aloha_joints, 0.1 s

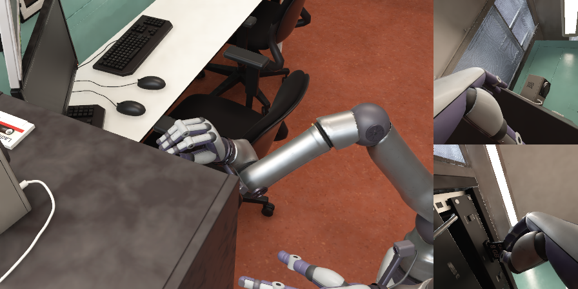R joints -15 37 91 -36 -80 8, 659 -33 1314, 73 66 19, -22 -4 98, 0, tips 18 49 133, 24 64 138, 5 62 137, -12 59 134. L joints -42 -13 114 67 -52 -28, 447 190 1338, 91 -38 -18, -42 -76 -49, 106, tips 17 12 136, 28 -115 137, 6 -116 138, -18 -116 134. Camera 465 514 1953, 12 -67 -73, -98 -18 0
[-0.738, -0.233, 1.988, 1.168, -0.915, -0.490, 1.00, 0.017, 0.012, 0.136, 0.028, -0.115, 0.137, 0.006, -0.116, 0.138, -0.018, -0.116, 0.134, -0.263, 0.651, 1.583, -0.634, -1.396, 0.134, 0.00, 0.018, 0.049, 0.133, 0.024, 0.064, 0.138, 0.005, 0.062, 0.137, -0.012, 0.059, 0.134]

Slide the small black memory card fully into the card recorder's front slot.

[-0.738, -0.233, 1.988, 1.168, -0.915, -0.490, 1.00, 0.017, 0.012, 0.136, 0.028, -0.115, 0.137, 0.005, -0.116, 0.138, -0.018, -0.116, 0.134, -0.267, 0.654, 1.579, -0.631, -1.394, 0.132, 0.00, 0.020, 0.062, 0.128, 0.023, 0.050, 0.132, 0.005, 0.051, 0.131, -0.013, 0.059, 0.134]
